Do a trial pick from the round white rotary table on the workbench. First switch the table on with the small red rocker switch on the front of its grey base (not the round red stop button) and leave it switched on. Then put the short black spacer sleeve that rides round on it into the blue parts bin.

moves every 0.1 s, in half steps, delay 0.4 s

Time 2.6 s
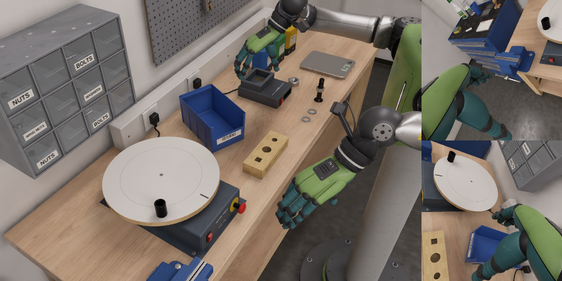C541 R526657504500600500404500473096t515488623i521606624m504606625r487607622l472604602e574650582 L539658372501600500596499528096t515512623i521394624m504394625r487393622l472396602e644608355

hold
Lt507496501i500497499m500499500
Lt537474501i501491496m500491499r500496499
Lt558443487i503475486m500478495r499487495l497496497
Lt550418467i505470479m500461483r497472485l494491493
Lt510412453i505472478m500465479r496470480l490484486
Lt485439464i503484485r496479484l491484485
Li501495495m501491491l494492492
Lt487491496i498503503m500498499r499498498
Lt495506506i493527521m500520515r500511509l499501501
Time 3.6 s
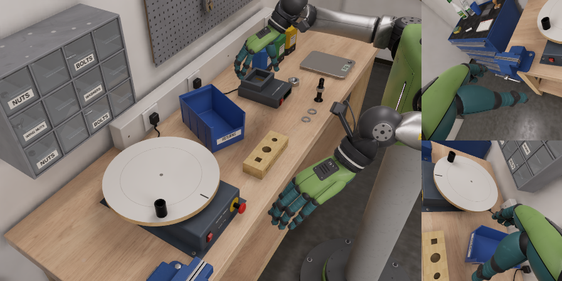C541 R526657504500600500404500473096t515488623i521606624m504606625r487607622l472604602e574650582 L539657372501600500596499528064t580444603i525368609m504361615r486372612l468392600e644608355

Lt492521512i491559528m499575520r502550521l502523512
Lt483535511i493579519m501602485r506590499l511562506
Lt471543500i497561506m503580454r507585459l515575477
Lt471537494m502534454r505549450l511551457
Lt483522494i500511498r502512468l507517466
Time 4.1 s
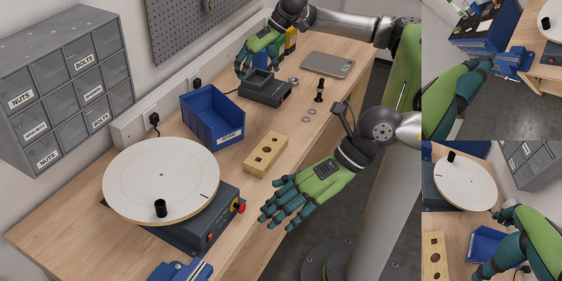C541 R526657504500600500404500473096t515488623i521606624m504606625r487607622l472604602e574650582 L539657372500600500596499528020t557403581i522374614m504361614r483365606l461383592e644608355

Lt493508496m500501494l503502487
Lt498502498r500500495l501500495
R493504489t500506501i500494501m500494500r500494500l500496502 L495512503499502504500t497503498i501505499
R484508475t500511501i500489501m500488500r500488500l500491504 L484530510501506512500
R472514457500500502500t500511501i500488501m500488500r500488500 L475548516501510520500r500500499
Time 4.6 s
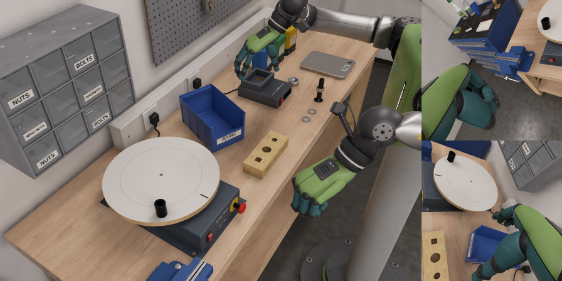C541 R526657504500600500404500473096t515488623i521606624m504606625r487607622l472604602e574650582 L539657372500600500596499528000t524453583i516447626m506456576r490460570l477461564e644608355

R463520447t500502500i500498500m500501500r500494500l500496502 L468560522501514529500
R459522440499500502500t500514501i500494501m500498500r500495500l501496502 L463566525501516533500
R459524438499500502500t500503500i500498500m500496500r500498500 L462570523501518533500
R459524440499500504500t500503500i500497500m500495500r500497500 L462570523501516531500
R459522440499500504500i500502499m500499500 L465570527501516531500
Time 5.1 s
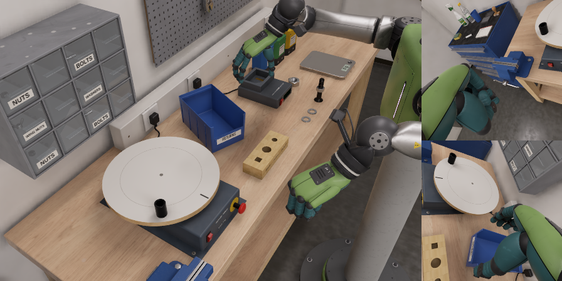C541 R521660497500600500404500473080t515499624i521594626m504595625r488595622l472596606e570651574 L534665375489599501597510523000t521456580i518453624m506457574r490460566l478461560e644613352

R460520442t500514500i500494500m500497500r500499500 L465566525501516531500
R462520441499500502500t500500499i500499500m500498500 L465566525501516531500
R465520447499500504500t500506500i500496500m500497500 L468562522501514529500
R469520454t500492500i500502500m500499500e496498458 L472556519500512527500
R472518459499500502500t500495500e498490464 L471550517500512525500
